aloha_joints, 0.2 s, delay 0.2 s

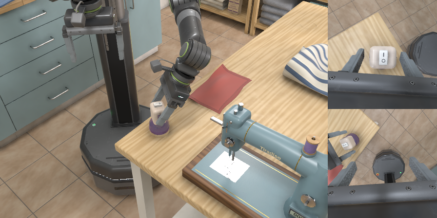R joints 59 -20 60 -5 -116 27, 599 50 278, 0 0 -100, 0 -100 0, 110. L joints 33 13 58 44 -85 -82, 609 194 80, 8 -51 -85, -99 -15 0, 74. Torso joints 932. Camera 1345 202 752, -74 1 -67, 5 100 -4
[0.574, 0.233, 1.007, 0.776, -1.489, -1.427, 0.67, 1.023, -0.351, 1.042, -0.092, -2.017, 0.467, 1.00, 0.932]

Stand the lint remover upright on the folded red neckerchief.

[0.582, 0.211, 0.936, 0.759, -1.429, -1.459, 0.64, 1.023, -0.351, 1.041, -0.092, -2.017, 0.467, 1.00, 0.932]
